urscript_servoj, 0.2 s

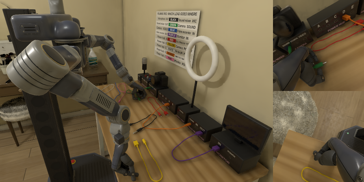R joints 97 94 -141 113 -133 51 50, 252 -495 26, 61 -35 -71, -77 -3 -64, 0, tips 30 55 118, 19 40 121, 6 45 63, -10 43 56, -22 42 51. L joints 40 76 -129 100 -160 43 -70, 462 106 -2, -4 -24 -97, -100 -4 5, 14, tips 18 -27 106, 17 -67 108, 6 -44 74, -10 -40 66, -21 -39 60. Torso joints 581. Base. Camera 131 -900 567, 27 87 -43, 96 -29 0
servoj([1.6960, 1.6397, -2.4534, 1.9794, -2.3193, 0.8838, 0.8805]) # right
rq_move(255) # right
set_thumb([0.030, 0.055, 0.118]) # right
set_index([0.019, 0.040, 0.121]) # right
set_middle([0.006, 0.045, 0.063]) # right
set_ring([-0.010, 0.043, 0.056]) # right
set_little([-0.022, 0.042, 0.051]) # right
servoj([0.7036, 1.3315, -2.2509, 1.7467, -2.7899, 0.7547, -1.2198]) # left
rq_move(218) # left
set_thumb([0.018, -0.027, 0.106]) # left
set_index([0.017, -0.067, 0.108]) # left
set_middle([0.006, -0.044, 0.074]) # left
set_ring([-0.010, -0.040, 0.066]) # left
set_little([-0.021, -0.039, 0.060]) # left
set_torso([0.581])
set_base([0.000, 0.000, 0.0000])

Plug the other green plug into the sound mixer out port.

set_thumb([0.022, 0.077, 0.105]) # right
set_index([0.025, 0.015, 0.102]) # right
set_ring([-0.011, 0.043, 0.055]) # right
set_little([-0.021, 0.042, 0.051]) # right
servoj([0.7099, 1.3260, -2.2551, 1.7425, -2.8056, 0.7431, -1.2187]) # left
rq_move(219) # left
set_index([0.017, -0.067, 0.107]) # left
set_middle([0.006, -0.043, 0.073]) # left
set_base([0.000, 0.000, -0.0001])
